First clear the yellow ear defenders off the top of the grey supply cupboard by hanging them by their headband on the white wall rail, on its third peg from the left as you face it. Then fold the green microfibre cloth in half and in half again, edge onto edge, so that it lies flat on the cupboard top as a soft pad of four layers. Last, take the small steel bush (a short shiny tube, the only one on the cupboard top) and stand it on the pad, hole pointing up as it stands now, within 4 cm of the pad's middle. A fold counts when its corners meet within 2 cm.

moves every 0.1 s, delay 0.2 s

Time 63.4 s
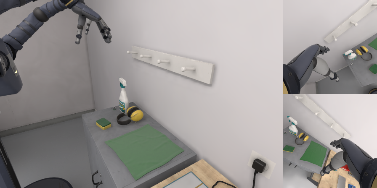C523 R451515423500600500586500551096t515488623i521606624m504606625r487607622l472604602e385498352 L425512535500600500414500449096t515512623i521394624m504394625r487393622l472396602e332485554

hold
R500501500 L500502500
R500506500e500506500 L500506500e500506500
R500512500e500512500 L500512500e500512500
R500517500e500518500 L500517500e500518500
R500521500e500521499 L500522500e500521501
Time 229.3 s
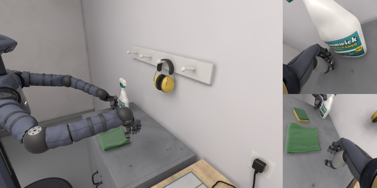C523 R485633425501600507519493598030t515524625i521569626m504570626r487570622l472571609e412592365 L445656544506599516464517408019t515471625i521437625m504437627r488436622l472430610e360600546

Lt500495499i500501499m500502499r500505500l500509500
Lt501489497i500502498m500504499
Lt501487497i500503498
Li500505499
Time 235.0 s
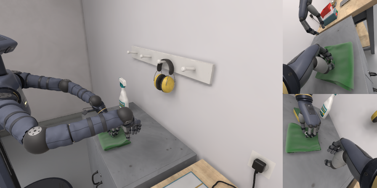C523 R485633425501600507519493598030t515524625i521569626m504570626r487570622l472571609e412592365 L456652452513599492417515554016t515469624i522440625m504437625r488443622l472442610e368600519

hold
hold
L500501500500500501500t501489497i499505499m501504499r500498500l500498500
Lt500499499i500496500m501497499r500491501l500491501
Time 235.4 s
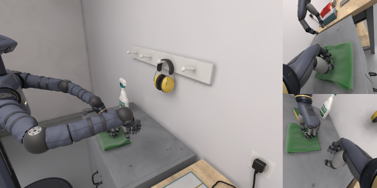C523 R485633425501600507519493598030t515524625i521569626m504570626r487570622l472571609e412592365 L456652451513599492417515554015t515469624i521440625m503437626r488444622l472442610e368600518

Lt500511500i500487500m501492499r500483500l498483500
Lt500515500i500484500m500492499r500482500l501485500
Lt500515501i500487500m500489500l501490499
Lt500508501i500494500r500494499l501493499
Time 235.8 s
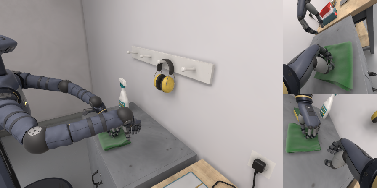C523 R485633425501600507519493598030t515524625i521569626m504570626r487570622l472571609e412592365 L456653451512599492417514554021t515470624i521435625m504433625r487435622l472433610e368600518

Lt500504500i500499500m500496500
hold
Lt500502500r500499500
hold
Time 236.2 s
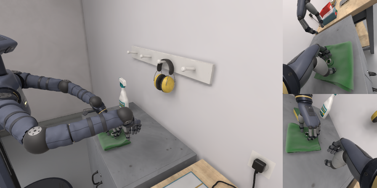C523 R485633425501600507519493598030t515524625i521569626m504570626r487570622l472571609e412592365 L456653451512599492417514554046t515483624i521422625m504423625r487423621l472421609e368600518

hold
L499499501
hold
L500499501
L500494500
L500487500
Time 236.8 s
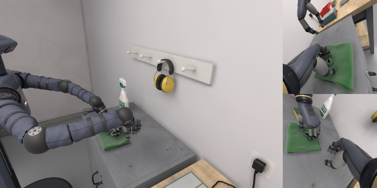C523 R485633425501600507519493598030t515524625i521569626m504570626r487570622l472571609e412592365 L456653452512599492417514554047t515485624i521423625m504423625r487422621l472420609e368600518

L499477501t500499500
L498467502e502479508
L493461507500499500500
L486459516500498500500
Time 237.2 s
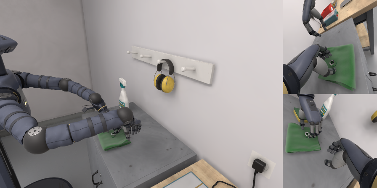C523 R485633425501600507519493598030t515524625i521569626m504570626r487570622l472571609e412592365 L456646452512599492417514554047t515485624i521423625m504423625r487422621l472420609e368598519

L478465527500495500500
L470476535500490500500
L465485539500487501500
L464489540500486501500e481486545
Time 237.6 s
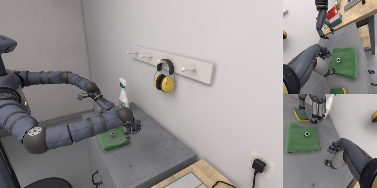C523 R485633425501600507519493598030t515524625i521569626m504570626r487570622l472571609e412592365 L449630460513599493414515550046t515484624i521423625m504423625r487422621l472420609e367588531

L466491539500486501500e479486541
L467492537500487501500
L471493533500488501500
L477494527500490501500
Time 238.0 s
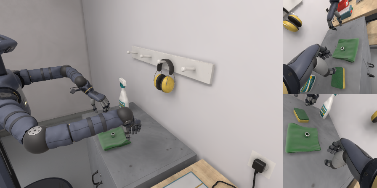C523 R485633425501600507519493598030t515524625i521569626m504570626r487570622l472571609e412592365 L434625476514599495406515531046t515484624i521423625m504423625r487422621l472420609e359582551

L484497517501494501500
L493499507501497501500
hold
L501500500500500501500
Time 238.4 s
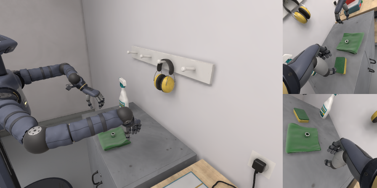C523 R485633426501600507519493598030t515524625i521569626m504570626r487570622l472571609e412592365 L426623486514599497403515520046t515484624i521423625m504423625r487422621l472420609e352580561

hold
hold
hold
hold
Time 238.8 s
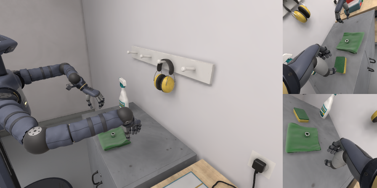C523 R485633425501600507519493598030t515524625i521569626m504570626r487570622l472571609e412592365 L426623486513599497403514519046t515484624i521423625m504423625r487422621l472420609e352580561

hold
hold
hold
hold
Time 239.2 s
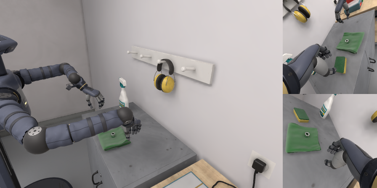C523 R485633425501600507519493598030t515524625i521569626m504570626r487570622l472571609e412592365 L426623486513599498403514519046t515484624i521423625m504423625r487422621l472420609e352580561

hold
hold
hold
hold
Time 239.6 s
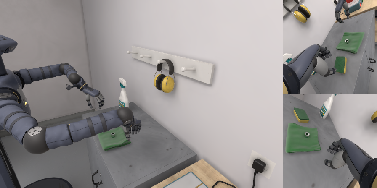C523 R485633425501600507519493598030t515524625i521569626m504570626r487570622l472571609e412592365 L426623486513599497403514519046t515484624i521423625m504423625r487422621l472420609e352580561

done
